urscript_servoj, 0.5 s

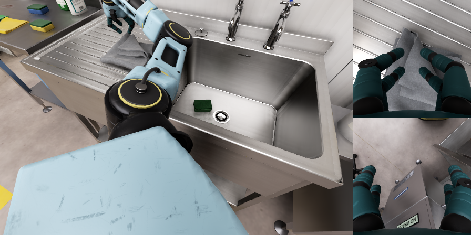R joints 145 54 -126 110 -59 91 136, 418 -242 1033, 0 0 -100, 0 100 0, 112, tips 19 -66 131, 19 66 131, -19 66 131, -19 -66 131. L joints 75 53 74 76 130 97 -139, 111 815 991, 17 43 -88, 93 -36 0, 24, tips 18 20 131, 19 -20 131, -19 -20 131, -19 20 131. Torso joints 609. Camera 77 71 1301, 20 56 -80, 94 -34 0
servoj([2.5230, 0.9417, -2.2028, 1.9134, -1.0298, 1.5886, 2.3728]) # right
rq_move(0) # right
set_thumb([0.019, -0.066, 0.131]) # right
set_index([0.019, 0.066, 0.131]) # right
set_middle([-0.019, 0.066, 0.131]) # right
set_ring([-0.019, -0.066, 0.131]) # right
servoj([1.3113, 0.9309, 1.2915, 1.3300, 2.2633, 1.6998, -2.4346]) # left
rq_move(200) # left
set_thumb([0.018, 0.020, 0.131]) # left
set_index([0.019, -0.020, 0.131]) # left
set_middle([-0.019, -0.020, 0.131]) # left
set_ring([-0.019, 0.020, 0.131]) # left
set_torso([0.609])

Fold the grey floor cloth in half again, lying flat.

servoj([2.5233, 0.9414, -2.2024, 1.9141, -1.0293, 1.5885, 2.3736]) # right
servoj([1.2164, 0.6243, 1.1349, 1.4764, 2.0070, 1.5751, -1.6228]) # left
